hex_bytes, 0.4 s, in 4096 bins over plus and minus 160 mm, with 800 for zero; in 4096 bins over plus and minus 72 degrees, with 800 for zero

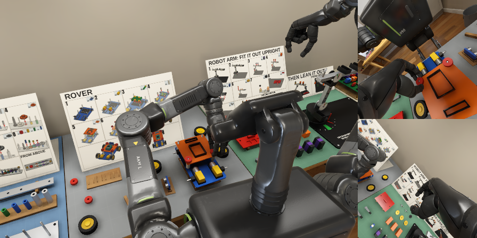R 387 349 768, 0 100 0, -67 0 74, 17, tips 15 24 124, 15 69 126, 7 44 74, -10 40 66, -21 40 59. L 129 658 613, 0 100 0, -34 0 94, 16, tips 16 -31 124, 25 -63 126, 7 -62 125, -11 -43 56, -22 -42 51. Base. Camera 758, 0 64 77, 100 0 0

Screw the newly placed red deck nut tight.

800800800800800800D0180080080080080080080080080080080080080080080080C8097F57FE800829FF581574378B7EA8677CB7F185F7C8800800800800800800800800800
